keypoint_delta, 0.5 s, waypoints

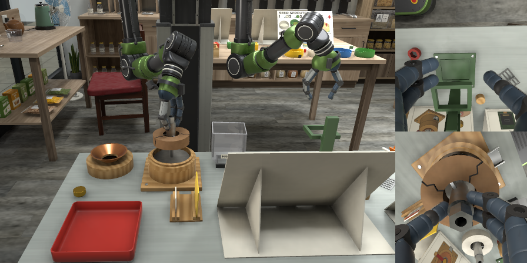R -76 427 959, 1 100 0, 42 0 91, 19, tips 0 -21 144, 12 15 146, -12 15 146. L 427 374 1101, 0 100 0, 100 0 -7, 55, tips 0 37 145, 12 -35 146, -12 -36 146. Base. Camera 1356, 1 43 90, 100 -1 0

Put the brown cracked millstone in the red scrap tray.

R501438501505499512493500485t500527488i500476488m500475487 L500500500504500500496500501t500500500i500500500m500500500 B500500500
